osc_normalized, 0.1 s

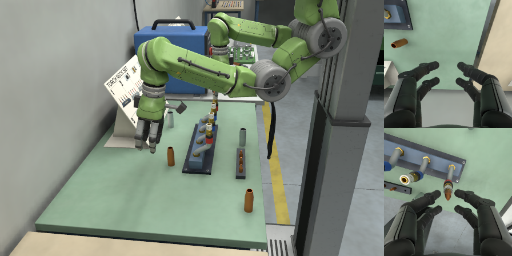R 298 -163 184, 0 1 -100, 30 -95 0, 25, tips 18 -21 147, 18 21 146, -18 21 146, -18 -20 147. L 469 305 200, 17 0 -99, 0 100 0, 34, tips 18 25 147, 18 -25 146, -18 -25 146, -18 25 146. Base. Camera 230 1089 652, 13 -88 -45, -99 -13 -3

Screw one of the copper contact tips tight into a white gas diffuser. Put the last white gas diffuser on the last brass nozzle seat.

[0.000, 0.000, 0.000, 0.000, 0.000, 0.000, 0.59, 0.000, 0.000, 0.000, 0.000, 0.000, 0.000, 0.000, 0.000, 0.000, 0.000, 0.000, 0.000, 0.000, 0.000, 0.000, 0.000, 0.000, 0.000, 0.46, 0.000, 0.000, 0.000, 0.000, 0.000, 0.000, 0.000, 0.000, 0.000, 0.000, 0.000, 0.000, 0.000, 0.000, 0.000]
